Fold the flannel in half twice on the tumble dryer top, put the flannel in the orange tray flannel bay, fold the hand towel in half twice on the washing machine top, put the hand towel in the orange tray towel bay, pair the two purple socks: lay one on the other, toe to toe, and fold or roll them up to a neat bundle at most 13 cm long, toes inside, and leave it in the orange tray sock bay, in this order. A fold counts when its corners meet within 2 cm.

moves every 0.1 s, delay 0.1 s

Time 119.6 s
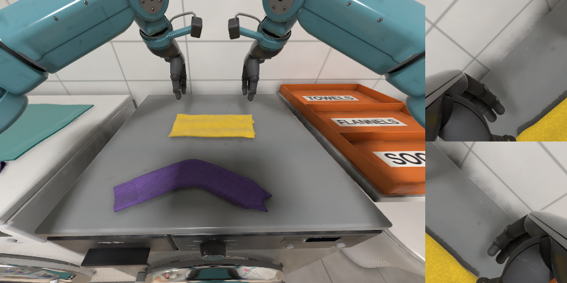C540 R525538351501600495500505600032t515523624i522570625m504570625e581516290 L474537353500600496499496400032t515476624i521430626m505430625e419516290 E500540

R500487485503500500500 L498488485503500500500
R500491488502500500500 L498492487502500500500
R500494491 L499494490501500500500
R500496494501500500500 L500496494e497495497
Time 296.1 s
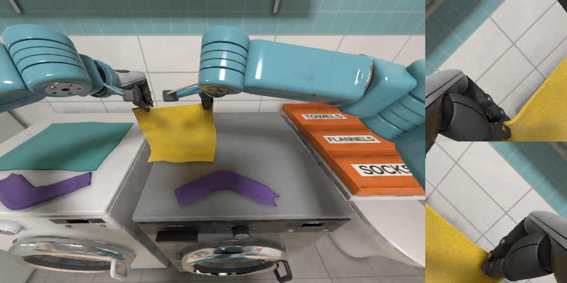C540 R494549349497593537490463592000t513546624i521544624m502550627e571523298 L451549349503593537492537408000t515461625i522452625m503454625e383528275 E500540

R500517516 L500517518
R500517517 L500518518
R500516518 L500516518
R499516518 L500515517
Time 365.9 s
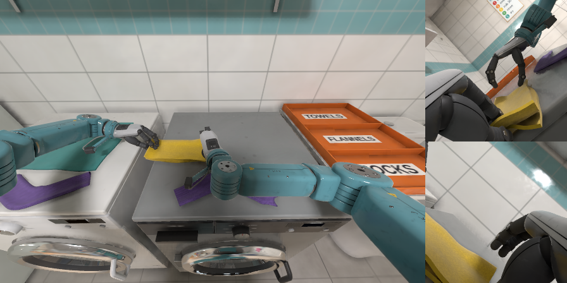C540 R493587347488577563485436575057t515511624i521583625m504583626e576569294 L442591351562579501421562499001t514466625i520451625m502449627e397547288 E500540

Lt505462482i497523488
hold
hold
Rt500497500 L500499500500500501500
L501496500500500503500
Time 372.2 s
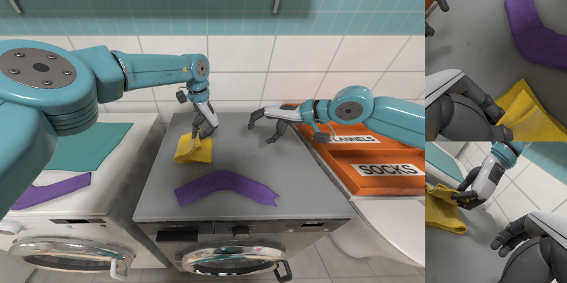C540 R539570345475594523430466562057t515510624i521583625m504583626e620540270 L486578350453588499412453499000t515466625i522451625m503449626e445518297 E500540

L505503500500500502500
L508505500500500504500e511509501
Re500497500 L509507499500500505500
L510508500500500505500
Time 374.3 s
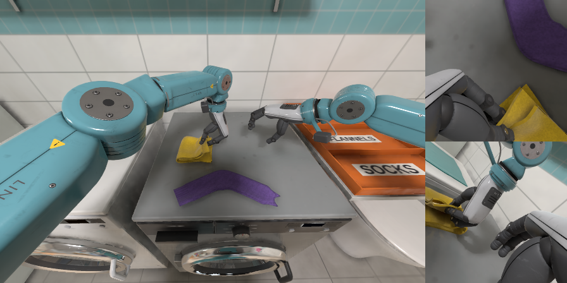C540 R539570345475594523430466562057t515510624i521583625m504583626e620538270 L492584350439579499421439499001t516467626i525452625m504449627e460529297 E500540

Lt500482494
R500500500 L500500500t501483495m501507497
Li499508497m501506497
Lt501484495
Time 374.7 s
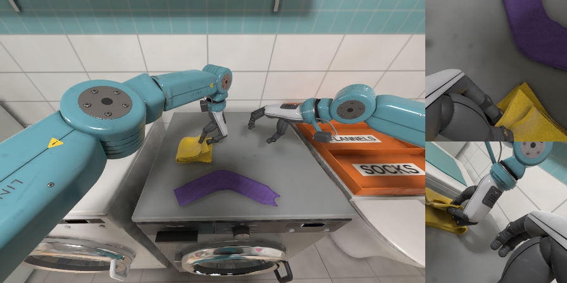C540 R539569345475594523430466562057t515510624i521583625m504583626e620538270 L492584350438578500422438500002t515468626i521451625m504450627e460529297 E500540

hold
Lt501484496i500508497
Lt500491497
hold
hold
hold
Lt500491497
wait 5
Li500498500m500498500
hold
Li500498501m500498500
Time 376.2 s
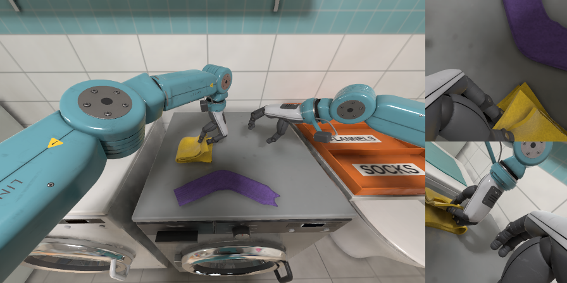C540 R539569345475594523430466562057t515510624i521583625m504583626e620538270 L492584350438578500422438500004t515469625i521452625m504449626e460529297 E500540

Li500498501m500498500
Li500498501m501498500
Lt501491498i500498501m501498500
Lt501491497i499498500m501498500
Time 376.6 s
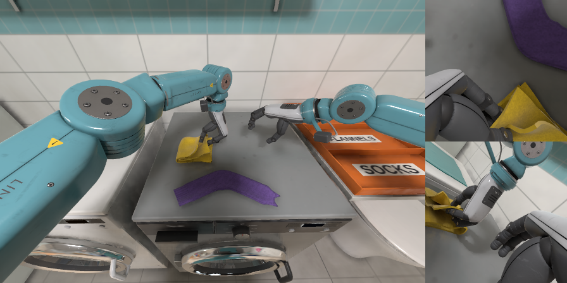C540 R539569345475594523430466562057t515510624i521583625m504583626e620538270 L492584350438578500422438500004t514466624i521448626m504446627e460529297 E500540

Lt501491497i499498500m500498500
Lt501491497i499498500m500498500
Lt501491497i500498500m500498500
Lt502491497i500498500m500498500
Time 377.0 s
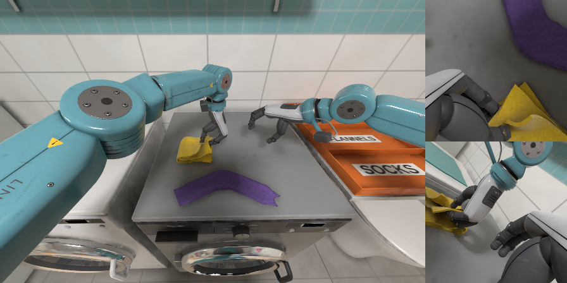C540 R539569345475594523430466562057t515510624i521583625m504583626e620538270 L492584350438578500422438500004t515462623i521443627m504442627e460529297 E500540

Lt502491497i500498500m500498500
Lt502491497i500498500m500498500
Lt502491497i500498500m500498500
Lt502491496i500498500m500498499
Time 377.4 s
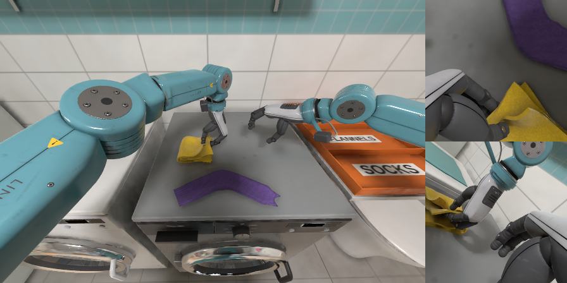C540 R539569345475594523430466562057t515510624i521583625m504583626e620538270 L492584350438578500422438500004t516457622i521438627m504438627e460529297 E500540

Lt502491496i500498500m500498500
Lt502492496i500498500m500498500
Lt502492496i500498500m500498500
Lt501492496i500498500m500498500
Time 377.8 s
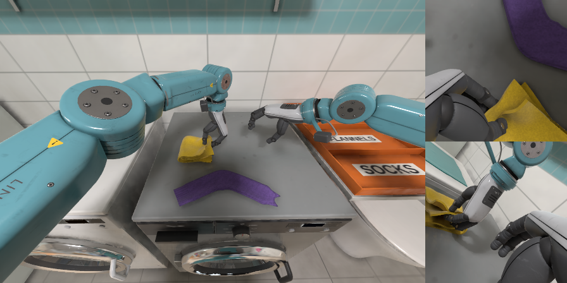C540 R539569345475594523430466562057t515510624i521583625m504583626e620538270 L492584350438578500422438500003t517452619i521433628m504434628e460529297 E500540

Lt501492496i500498500
Lt501492496i500498500m500500499
Lt502492495i500498500
Lt502492495
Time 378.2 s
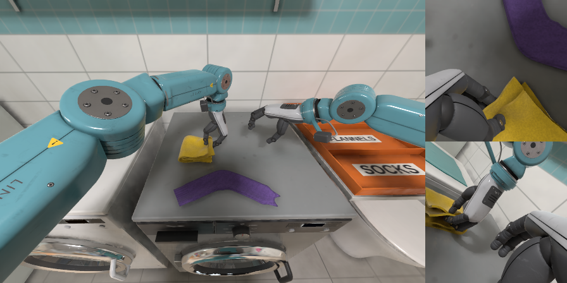C540 R539569345475594523430466562057t515510624i521583625m504583626e620538270 L492584350438578500422438500001t518447617i521429628m504432627e460529297 E500540

Lt502492495m500502499
Lt502492495m500503499
Lt501492495
Lm500503499
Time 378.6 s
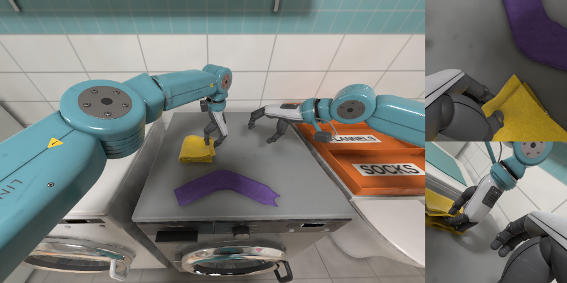C540 R539569345475594523430466562057t515510624i521583625m504583626e620538270 L492584350438578500422438500000t519443615i521427628m504433627e460529297 E500540

Lt501492495
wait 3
Lt501493495
hold
hold
Lt501493495
hold
hold
L498498500500499499500
L496496500500499498500
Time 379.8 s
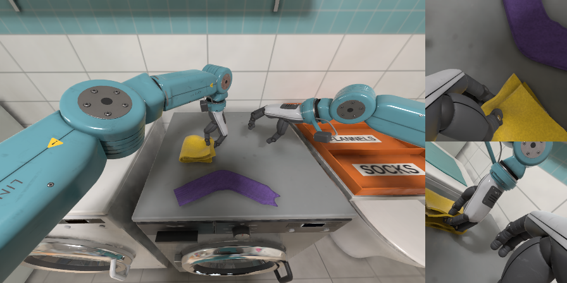C540 R539569345475594523430466562057t515510624i521583625m504583626e620538270 L492584350438579499421438500000t519441614i522425628m504433626e460529297 E500540

L493493500500500496500e480496504
L491490500500500495500
L487488500500500493500e468497505
L485485500500500492500
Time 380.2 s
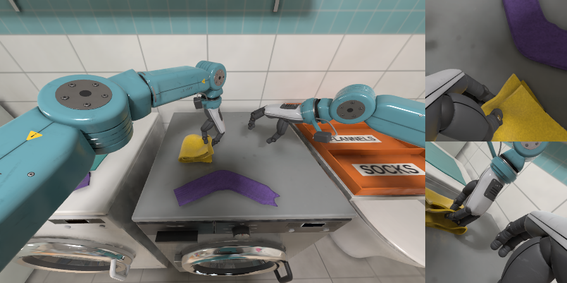C540 R539570345474594523430466562057t515510624i521583625m504583626e620539270 L489581350443582499418443499000t519441613i522425628m504433626e450527299 E500540

L483485500500499490500
L482485501500499490500
L481487501500500489500
L480488501500500489500
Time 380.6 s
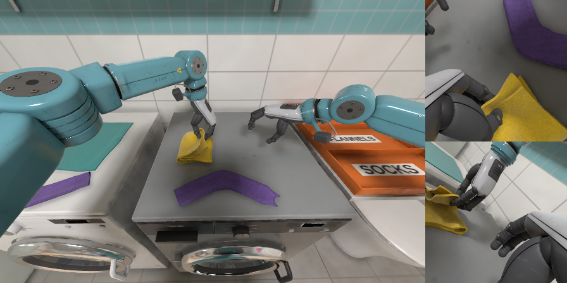C540 R539570345474594523430466562057t515510624i521583625m504583626e620539270 L482575350455589499411455499000t519441613i522425628m504433626e434524299 E500540

L479490501500500488500
L479491501500500487500
L478493501500500487500
L478495501500500487500
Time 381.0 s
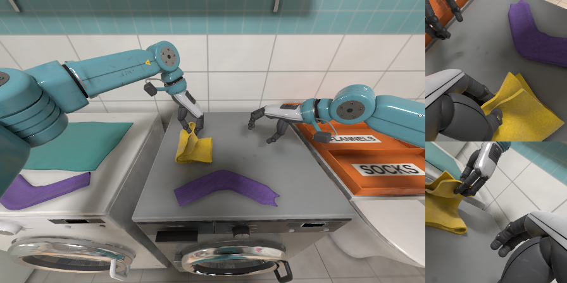C540 R539570345474594523430466562057t515510624i521583625m504583626e620539270 L474571351472596500404472498000t519441613i522425628m504433626e420525297 E500540

L479497501500500487500
L480499501500500489500
L484500500500500491500
L489500500500500493500
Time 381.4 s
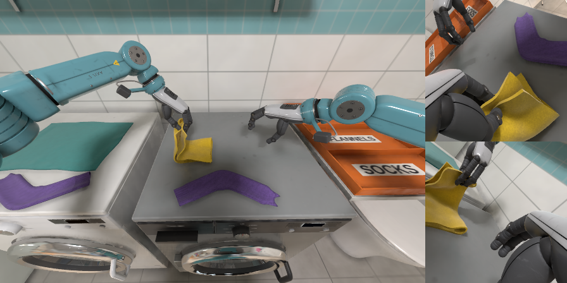C540 R539570345474594523430466562057t515510624i521583625m504583626e620539270 L466570351489599500401489498000t519440613i522425628m504433626e409529294 E500540

L494501500
L497501500
L500500500500500500500
hold
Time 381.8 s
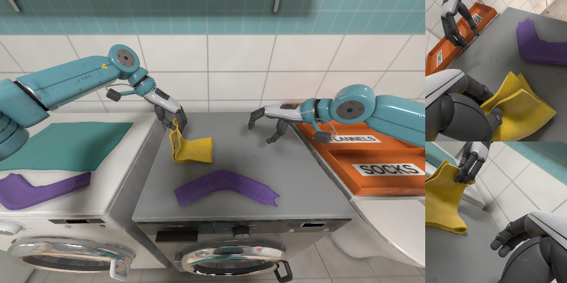C540 R539570345475594523430466562057t515510624i521583625m504583626e620539270 L464570351494600500400494499000t519440613i522425628m504433626e407531293 E500540

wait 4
R499500500t500501500i500499500m500499500
R496499498501499499500t500506500i500494500m500494500
R492497495502499497500t500512500i500488500m500488500
R487495492503498496500t500512500i500488500m500488500
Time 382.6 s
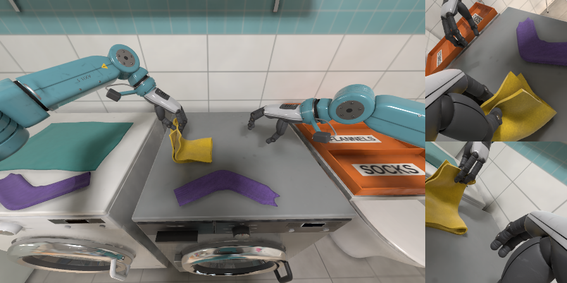C540 R538569344475594523429466561051t515513624i521579625m504580626e620538270 L464570351494600500400494499000t519440613i522425628m504433626e407530293 E500540

R481494490504497495500t500511500i500488500m500487500
R477494489504497493500t500509500i500495500m500494500
R474492488505497492500t500503500i500495500m500495500
R473492487505497492500t500503500e486486514
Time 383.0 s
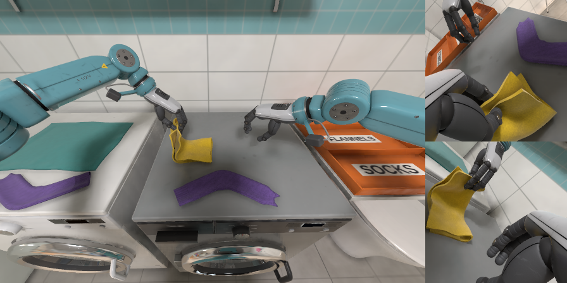C540 R530567340483595528424469557026t515526625i521567625m504566626e616535275 L464570351494600500400494499000t519440613i522425628m504433626e407530293 E500540

R472492487505496492500t500502499m500498499
R472493488505496492500t500508498i499494499m500497499
R471494489506496492500t500501500i500499500m500499500
R470495489506496492500t500504499i500497499m500499499
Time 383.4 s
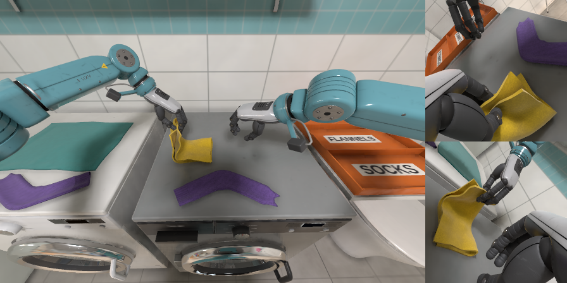C540 R518564335492594534417475550017t515530623i521562625m504563625e608530282 L464570351494600500400494499000t519440613i522425628m504433626e407530293 E500540

R470495490506496492500t500498501i500503500m500502500
R471495490506495492500
R471496488506495492500
R471496488507495493500e471486513
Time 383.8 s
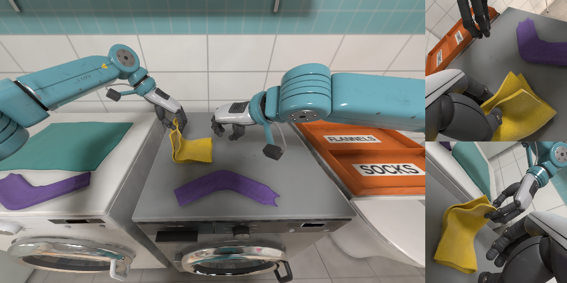C540 R506561331501591542412481543020t515529624i521564625m504565625e597525289 L464570351494600500400494499000t519440613i522425628m504433626e407530293 E500540

R470496489507496493500
R470497490507495493500
R469497492506495492500
R470498494507495492500
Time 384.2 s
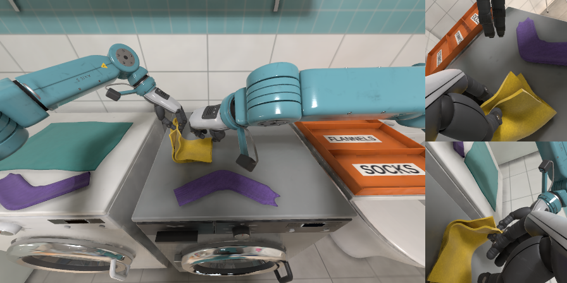C540 R493560327507585552407487535021t515529624i521565625m504565625e583519294 L464570351494600500400494499000t519440613i522425628m504433626e407530293 E500540

R470500496507495492500
R470501500505496494500e467492505
R470501503504496496500
R471501504503496497500
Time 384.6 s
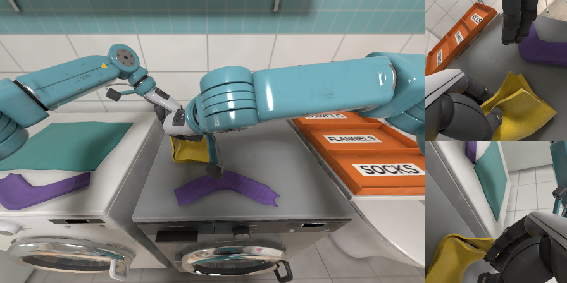C540 R480560326512580559404494528021t515529624i521565625m504565625e569516296 L464571351494600500400494499000t519440613i522425628m504433626e407530293 E500540

R471501505503496497500
R471501507504496496500
R473502508504495496500e474499500 L499499500
R484507511503496497500
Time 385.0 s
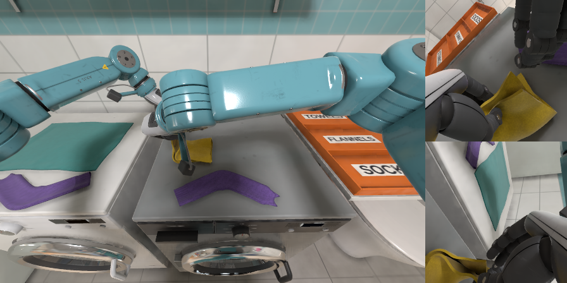C540 R468560329513576564403499522021t515529624i521565625m504565625e556516297 L464571351494600500400494499000t519440613i522425628m504433626e407531294 E500540

R496512514502498499500
R502511511
R502509506
R501505503
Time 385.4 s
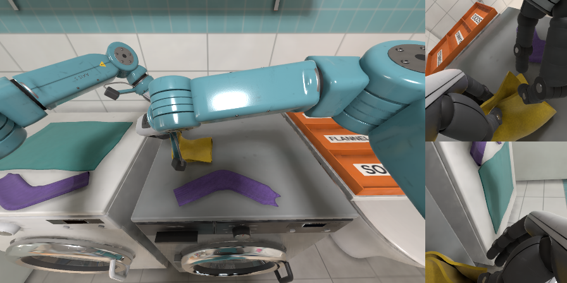C540 R466563333513574566402500519021t515529624i521565625m504565625e555518297 L464569350494600500400494499000t519440613i522425628m504433626e407530293 E500540

hold
hold
hold
R501503503 Le501497499
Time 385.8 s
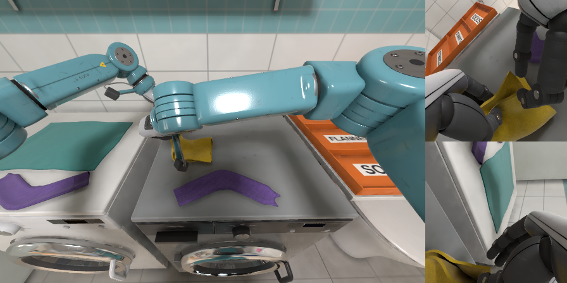C540 R466564334513574566402500519021t515529624i521565625m504565625e556519297 L464569350494600500400494499000t519440613i522425628m504433626e407530293 E500540

R501505505
R501506506
R501507506
R501507507
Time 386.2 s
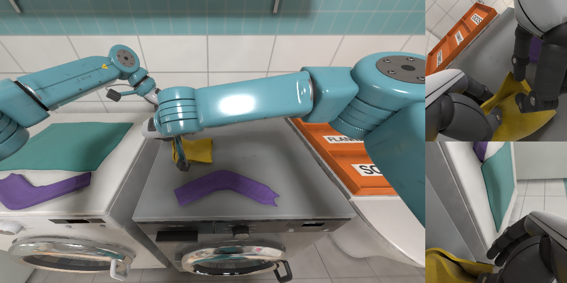C540 R466567336513574566402500519021t515529624i521565625m504565625e556521298 L464571351494600500400494499000t519440613i522425628m504433626e407531293 E500540

R501506506500500499500
R501504504
hold
hold
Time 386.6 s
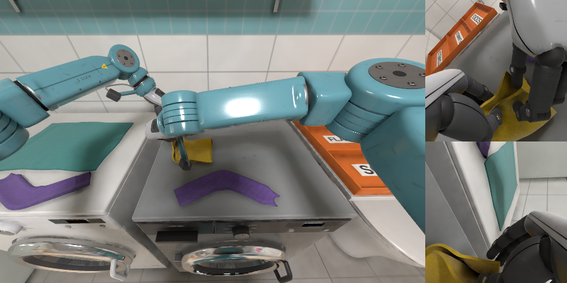C540 R467569338513574566402501519021t515529624i521565625m504565625e556522299 L464571351494600500400494499000t519440613i522425628m504433626e407530293 E500540

hold
Rt500503500i500499500m500498500
Rt500505500i500496500m500496500
hold
Rt500504500i500496500m500496500
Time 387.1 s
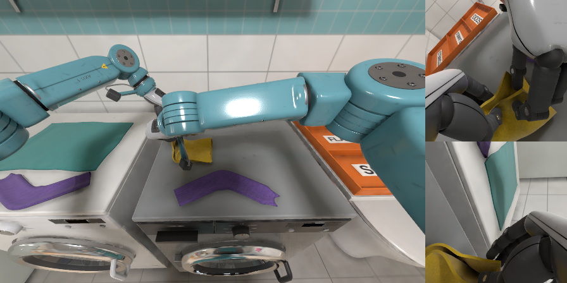C540 R467569338513574566402501519014t515533624i521562625m504562625e556522299 L464570351494600500400494499000t519440613i522425628m504433626e407530293 E500540

Rt500504500i500496500m500496500
Rt500504500i500496500m500496500
Rt500504500i500496500m500496500
Rt500504500i500496500m500496500
